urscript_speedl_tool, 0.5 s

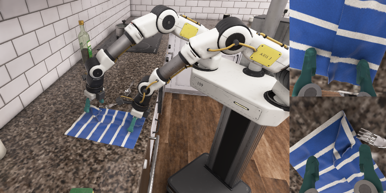R -222 495 664, -18 98 10, 56 2 83, 72. L -46 539 596, -30 95 1, 23 6 97, 72. Camera 557, 0 56 83, 100 0 0

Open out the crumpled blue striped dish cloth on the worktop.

speedl(in_tool([-0.003, 0.006, 0.001, -0.04, 0.00, 0.19]), a=5) # right
rq_move(142) # right
speedl(in_tool([0.000, 0.000, 0.000, 0.00, 0.00, 0.00]), a=5) # left
rq_move(1) # left
